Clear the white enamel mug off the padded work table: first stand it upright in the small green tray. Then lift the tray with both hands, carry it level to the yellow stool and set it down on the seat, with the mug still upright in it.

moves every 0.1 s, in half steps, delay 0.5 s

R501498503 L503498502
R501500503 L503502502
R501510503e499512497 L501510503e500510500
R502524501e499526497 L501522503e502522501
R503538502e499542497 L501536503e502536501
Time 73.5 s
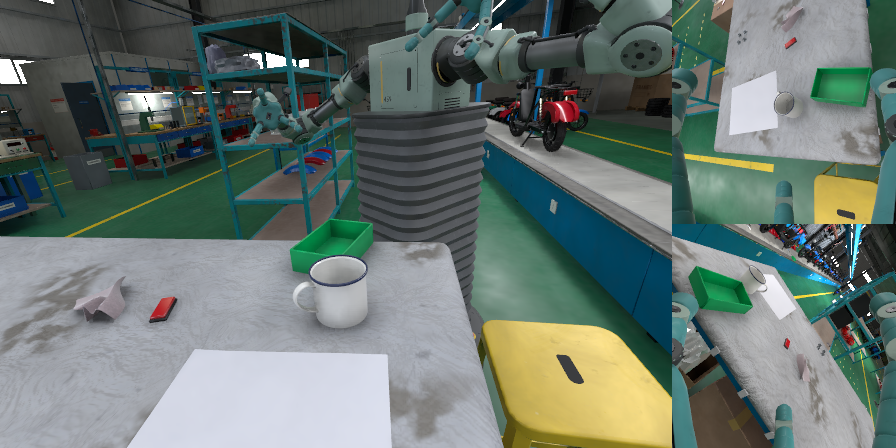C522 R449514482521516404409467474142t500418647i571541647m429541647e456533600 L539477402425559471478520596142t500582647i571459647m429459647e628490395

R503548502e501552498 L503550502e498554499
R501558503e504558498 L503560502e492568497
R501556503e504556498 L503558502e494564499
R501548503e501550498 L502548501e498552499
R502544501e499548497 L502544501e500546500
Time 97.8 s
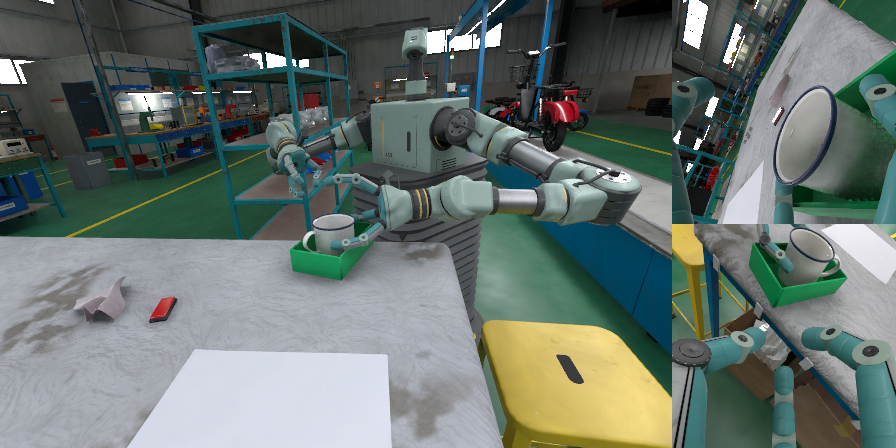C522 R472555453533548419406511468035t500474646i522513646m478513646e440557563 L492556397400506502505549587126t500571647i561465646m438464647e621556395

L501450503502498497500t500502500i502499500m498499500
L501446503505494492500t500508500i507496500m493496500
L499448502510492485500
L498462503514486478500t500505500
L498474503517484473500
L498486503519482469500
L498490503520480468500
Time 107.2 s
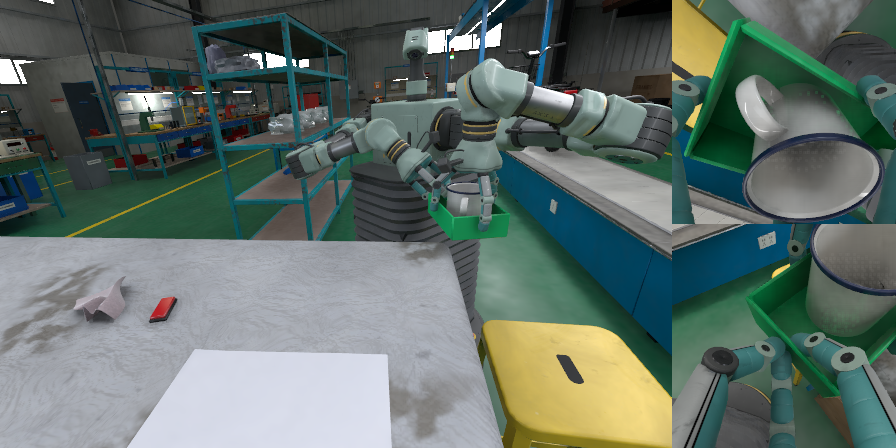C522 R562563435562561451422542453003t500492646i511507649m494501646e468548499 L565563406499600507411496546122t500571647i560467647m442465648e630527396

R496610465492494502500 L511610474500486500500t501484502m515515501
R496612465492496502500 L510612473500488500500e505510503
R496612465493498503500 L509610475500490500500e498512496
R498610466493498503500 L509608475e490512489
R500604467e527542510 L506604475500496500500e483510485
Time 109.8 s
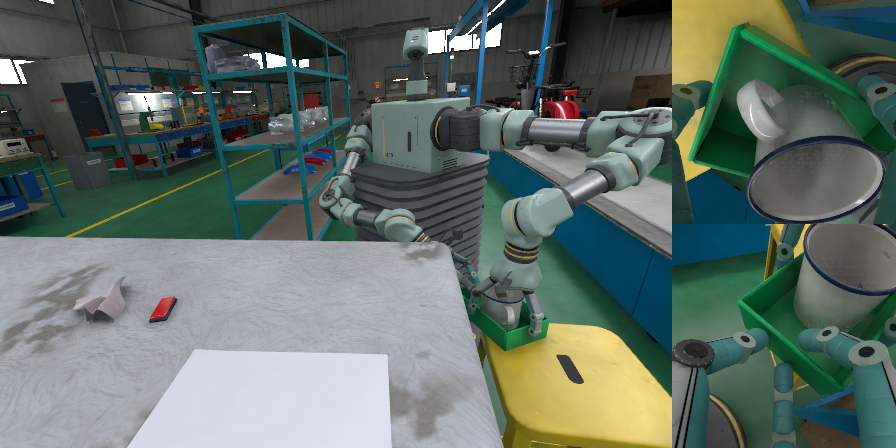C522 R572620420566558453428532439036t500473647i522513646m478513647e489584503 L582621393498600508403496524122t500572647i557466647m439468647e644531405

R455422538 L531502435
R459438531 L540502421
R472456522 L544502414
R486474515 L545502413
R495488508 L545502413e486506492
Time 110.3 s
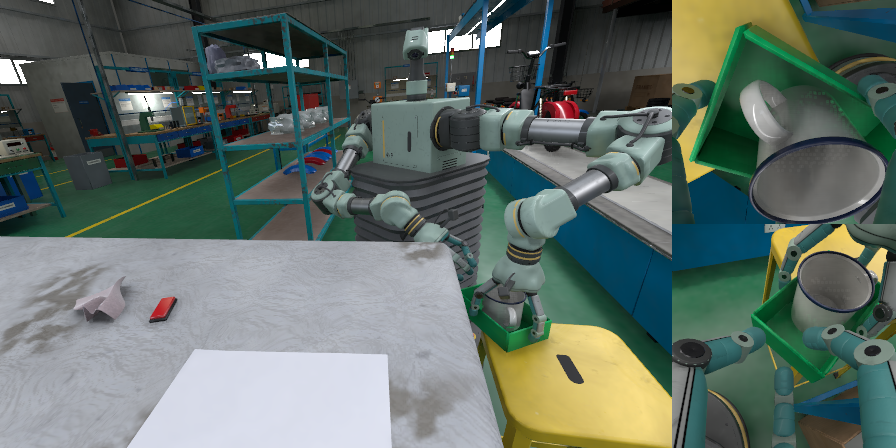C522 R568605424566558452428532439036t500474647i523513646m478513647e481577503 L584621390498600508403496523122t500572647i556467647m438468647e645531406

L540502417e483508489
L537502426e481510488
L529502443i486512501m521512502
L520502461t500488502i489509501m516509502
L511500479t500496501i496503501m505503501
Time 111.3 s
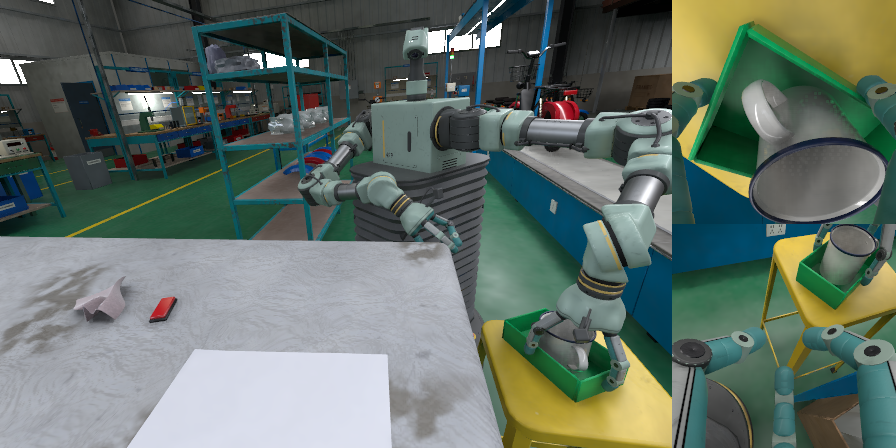C522 R562597429566558452428532439036t500474647i523513646m478513647e473572506 L598621361498600508403496523122t500572647i557469647m439467647e642532404

Lt500507500i511493500
Lt500504500
Lm499498500
L499496502t500499500
hold
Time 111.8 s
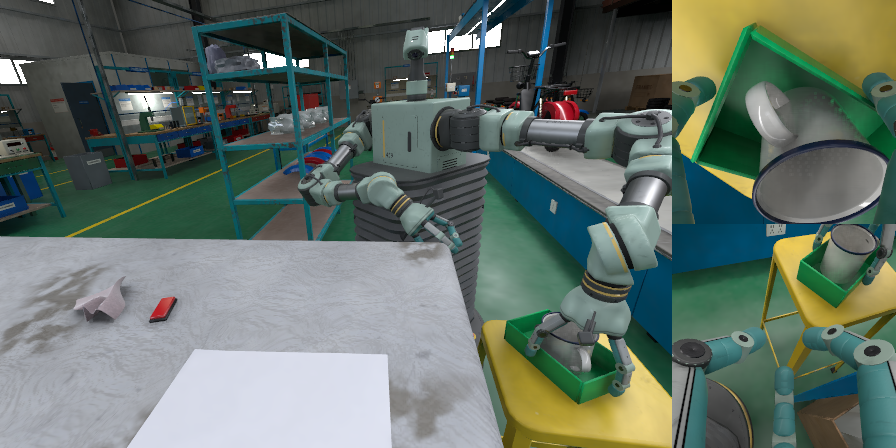C522 R562597429566558453428532439036t500474647i523513646m478513647e473572506 L599621361498600508403496523135t500579647i563464647m433464647e642532404

L500496500i500500499
L500496500m501500500
hold
Li501499500
hold
L501490503
L501480503
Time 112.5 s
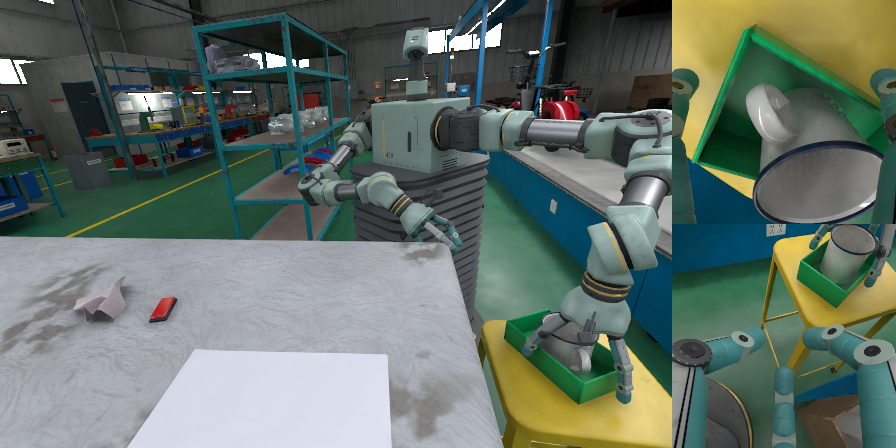C522 R562597429566558453428532439036t500474647i523513646m478513647e473572506 L598621360498600508403496524142t500582647i570460647m428459646e642532404

L501460503
L501438503
L501414503
L498396503
L501384503
L501380503
L501394503e503494502
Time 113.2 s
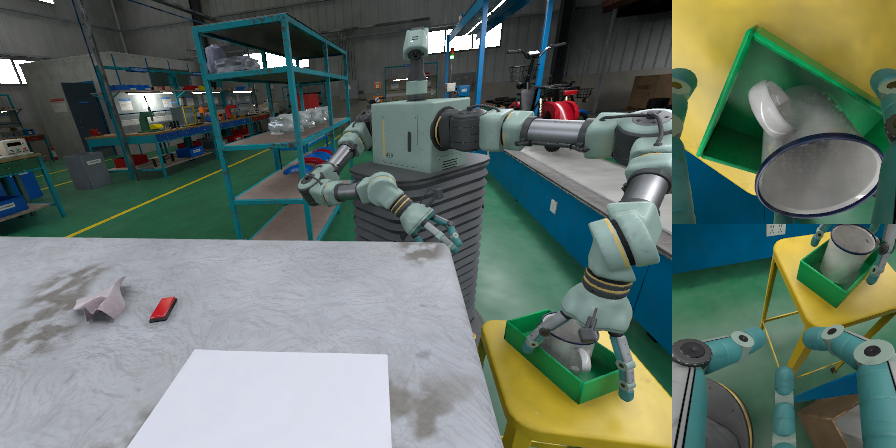C522 R562597429566558453428532439036t500474647i523513646m478513647e473572506 L598617360498600508403496524142t500582647i571459647m429459646e644531405

L501418503
L499448502
hold
hold
hold
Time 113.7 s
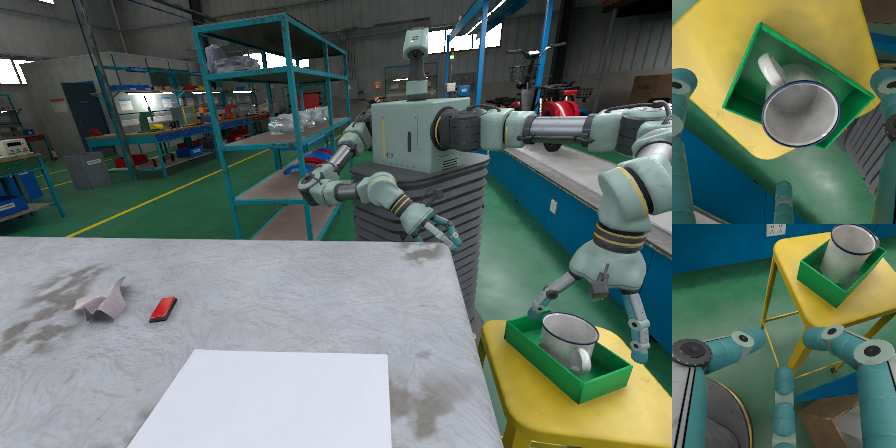C522 R562597429566558453428532439036t500474647i523513646m478513647e473572506 L599594360498600507403496524142t500582647i571459647m429459646e647528408

hold
L500496504
hold
hold
hold
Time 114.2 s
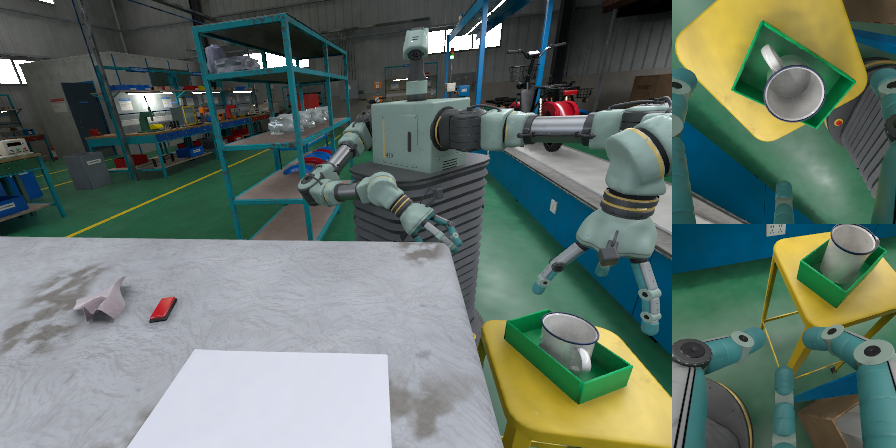C522 R562597429566558453428532439036t500474647i523513646m478513647e473572506 L598586360498600508403496524142t500582647i571459647m429459646e647528408

hold
hold
hold
hold
hold
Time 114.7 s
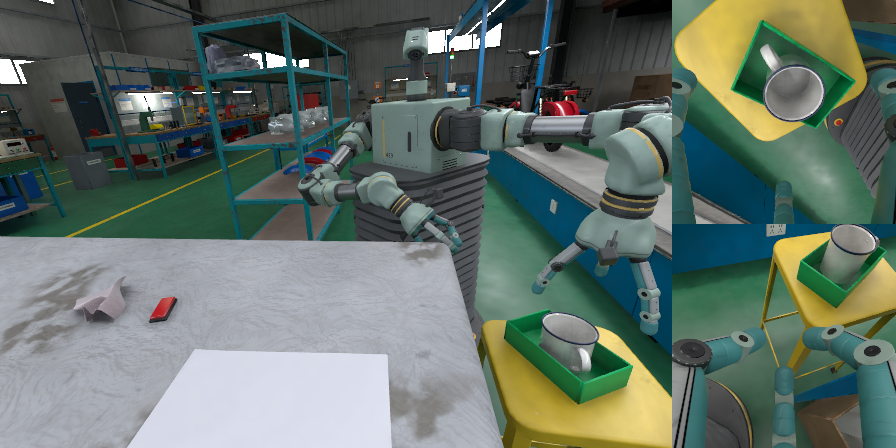C522 R562597429566558453428532439036t500474647i523513646m478513647e473572506 L598586361498600508403496524142t500582647i571459647m429459646e647528408

hold
hold
hold
hold
hold
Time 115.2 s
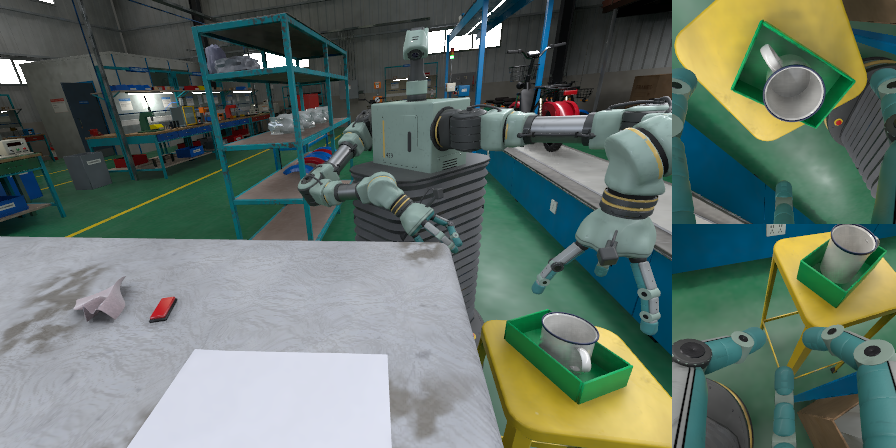C522 R562597429566558453428532439036t500474647i523513646m478513647e473572506 L598586361498600508403496524142t500582647i571459647m429459646e647528408

done
